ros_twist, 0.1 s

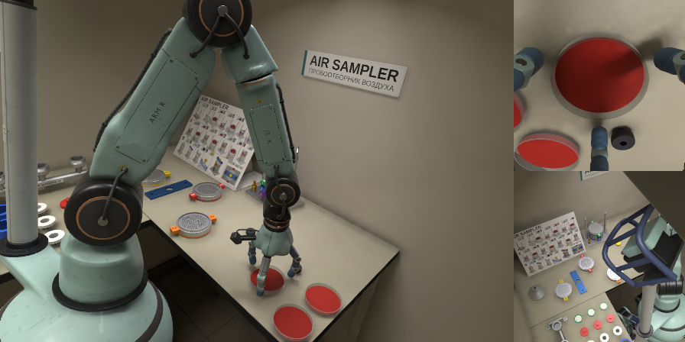R 230 -209 26, 0 0 -100, 97 25 0, 102, tips 0 -59 147, 51 29 147, -51 29 147. Base. Camera -297 -462 586, 77 47 -43, 56 -82 10

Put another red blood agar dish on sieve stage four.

twist: {linear: {x: -0.001, y: 0.001, z: -0.029}, angular: {x: 0.00, y: 0.00, z: 0.00}}
gripper: {position: 0.102}
thumb: {thumb_x: 0.000, thumb_y: 0.000, thumb_z: 0.000}
index: {index_x: 0.000, index_y: 0.000, index_z: 0.000}
middle: {middle_x: 0.000, middle_y: 0.000, middle_z: 0.000}
cmd_vel: {linear: {x: 0.000, y: 0.000}, angular: {z: 0.00}}
